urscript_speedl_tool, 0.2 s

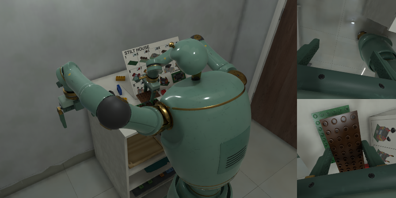R 17 834 1123, -11 98 18, -52 -21 83, 63. L -268 672 734, 0 100 0, 82 0 58, 110. Base. Camera 926, 1 61 79, 100 -2 0

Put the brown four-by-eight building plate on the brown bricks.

speedl(in_tool([0.000, 0.000, 0.000, 0.00, 0.00, 0.00]), a=5) # right
rq_move(132) # right
speedl(in_tool([0.000, 0.000, 0.000, 0.00, 0.00, 0.00]), a=5) # left
rq_move(0) # left
set_base([0.014, 0.071, -0.07])
